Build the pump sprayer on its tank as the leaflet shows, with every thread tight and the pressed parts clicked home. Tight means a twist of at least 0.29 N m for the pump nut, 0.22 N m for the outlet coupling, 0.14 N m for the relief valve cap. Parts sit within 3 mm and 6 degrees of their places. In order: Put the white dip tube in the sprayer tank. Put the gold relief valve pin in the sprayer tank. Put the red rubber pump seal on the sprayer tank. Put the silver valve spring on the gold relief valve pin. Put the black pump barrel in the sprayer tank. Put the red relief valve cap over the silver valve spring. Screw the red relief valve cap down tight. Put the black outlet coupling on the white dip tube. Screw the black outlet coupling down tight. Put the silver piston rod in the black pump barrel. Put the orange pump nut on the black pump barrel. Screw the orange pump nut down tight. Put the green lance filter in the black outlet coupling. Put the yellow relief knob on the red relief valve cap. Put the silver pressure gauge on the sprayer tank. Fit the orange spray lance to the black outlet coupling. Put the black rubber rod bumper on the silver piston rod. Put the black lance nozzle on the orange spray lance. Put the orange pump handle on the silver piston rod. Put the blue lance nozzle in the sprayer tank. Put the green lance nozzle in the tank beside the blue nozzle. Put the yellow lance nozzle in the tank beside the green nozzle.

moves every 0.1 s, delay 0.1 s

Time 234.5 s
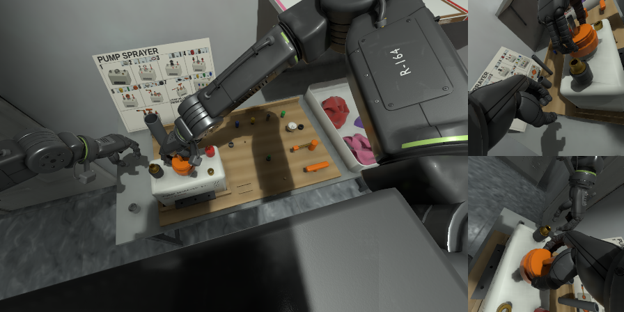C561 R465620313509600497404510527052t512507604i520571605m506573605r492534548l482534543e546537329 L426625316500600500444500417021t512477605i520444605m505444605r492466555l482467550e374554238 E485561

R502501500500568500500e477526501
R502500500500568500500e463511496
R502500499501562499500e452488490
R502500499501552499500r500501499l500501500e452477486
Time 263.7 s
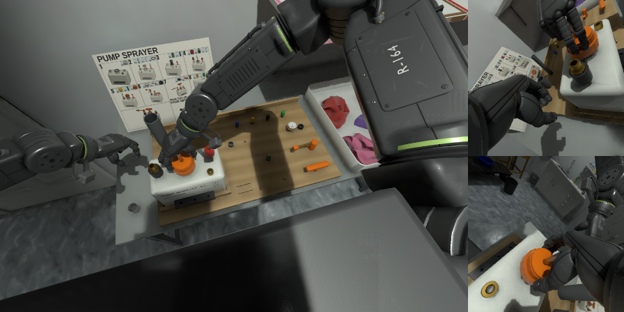C561 R465621313501600500408501462058t507504604i522575606m505574605r491536547l482535543e543531328 L426624316500600500444500417021t512477605i520444605m505444605r492466555l482467550e374554239 E485561

Rt504496500i498504500m500504500r500499505l500498505
Rt503498500r500500504
R501495498t502499500r500500502l500500503
R502487498r500500502l501500501
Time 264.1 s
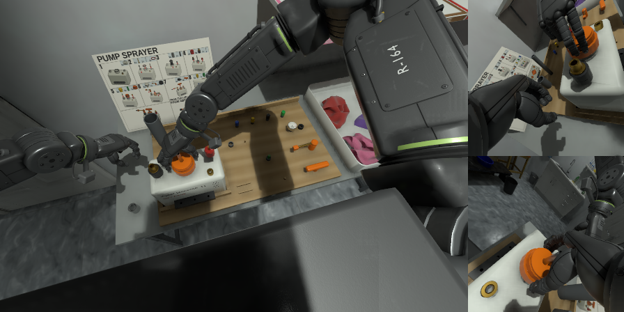C561 R465621313501600500408501462068t511499604i520580606m505580605r492534552l482533548e543531328 L426624316500600500444500417021t512477605i520444605m505444605r492466555l482467550e374554238 E485561

R504477499l501500501
R506468500r500500502e514482496
R510466502r500500502l500500501
R514470503l500500501
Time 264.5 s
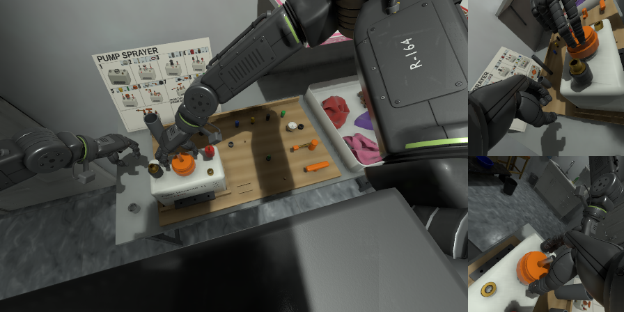C561 R466611313501600500408501462068t512499604i520580606m505580605r492534554l482533549e547525326 L426624316500600500444500417021t512477605i520444605m505444605r492466555l482467550e374554238 E485561

R514479503
R510489502
hold
hold
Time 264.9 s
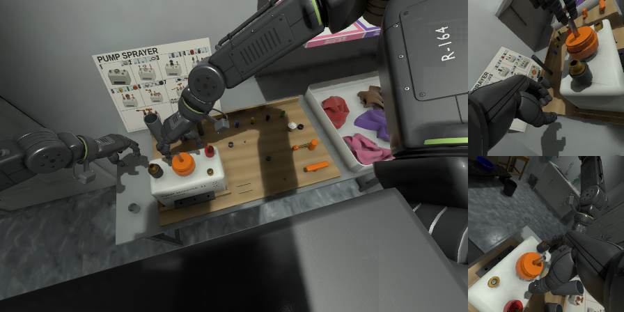C561 R469606314501600500408501462068t512499604i520580606m505580605r492534555l482533550e553523326 L425625316500600500443500417021t512477605i520444605m505444605r492466555l482467550e374554239 E485561

hold
hold
Rt501499500i499501500m500495499
Rt501496500i497504499m499478493
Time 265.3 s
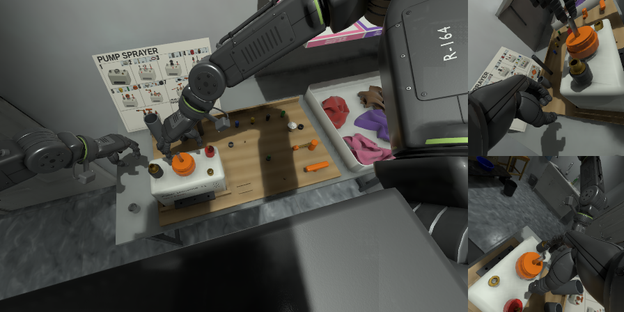C561 R469606314501600500408501462068t512499604i520580606m505579605r492534555l482533550e553523326 L426625316500600500444500417021t512477605i520444605m505444605r492466555l482467550e374554239 E485561

Rt501493500i495507499m499462475
Rt500492499i494508498m500464462
R501499499m501480466
Ri498502499m501494484
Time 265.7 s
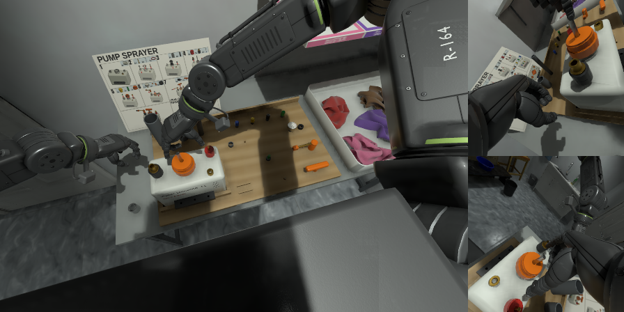C561 R469606314501600500408501462060t513491604i514589604m504538569r492534555l482533550e553523326 L425625316500600500444500417021t512477605i520444605m505444605r492466555l482467550e374554239 E485561

Rm501498494
Rm500500497
Rm500500497
hold
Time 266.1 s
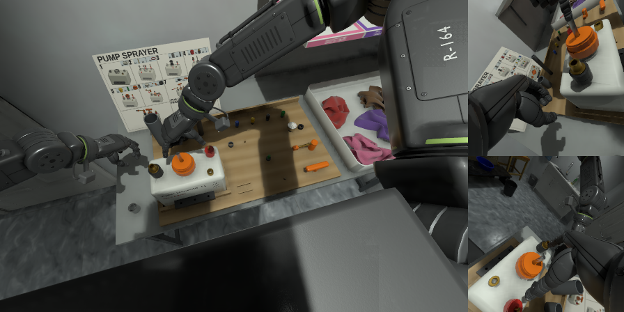C561 R469606314501600500408501462060t513490603i513589604m505537563r492534555l482533550e553523326 L425625316500600500444500417021t512477605i520444605m505444605r492466555l482467550e374554239 E485561

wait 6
Rt500508501i499492501 L498499510
R502499499t500511498i499485493 L495499521
Rt500514492i500483488 L492499532
R504498501t500513487i500488487 L490499537
